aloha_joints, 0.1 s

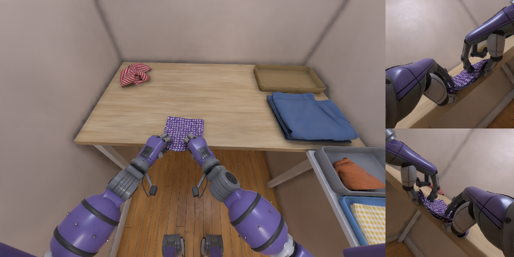R joints 15 19 -38 112 -37 -20 49, 430 16 810, 58 31 -75, 68 32 66, 20, tips 15 30 124, 24 64 125, 6 64 125, -10 40 66. L joints 6 29 -20 115 -9 -9 30, 434 105 810, 59 -29 -76, -70 29 -65, 19, tips 15 -29 125, 24 -63 125, 6 -63 126, -10 -40 66. Torso joints 443. Base. Head 0 54. Camera 154 0 1317, 58 0 -81, 0 -100 0
[0.104, 0.505, -0.358, 2.008, -0.158, -0.164, 0.518, 0.20, 0.015, -0.029, 0.125, 0.024, -0.063, 0.125, 0.006, -0.063, 0.126, -0.010, -0.040, 0.066, 0.258, 0.338, -0.659, 1.949, -0.645, -0.347, 0.848, 0.20, 0.015, 0.030, 0.124, 0.024, 0.064, 0.125, 0.006, 0.064, 0.125, -0.010, 0.040, 0.066, 0.443, 0.000, 0.000, 0.000, 0.001, 0.951]

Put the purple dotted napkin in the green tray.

[0.092, 0.509, -0.352, 2.022, -0.158, -0.167, 0.518, 0.09, 0.016, -0.039, 0.122, 0.023, -0.059, 0.124, 0.006, -0.058, 0.124, -0.010, -0.040, 0.064, 0.250, 0.344, -0.659, 1.964, -0.645, -0.351, 0.846, 0.13, 0.016, 0.038, 0.122, 0.023, 0.060, 0.124, 0.006, 0.061, 0.124, -0.010, 0.040, 0.064, 0.443, 0.000, 0.000, 0.000, 0.001, 0.951]
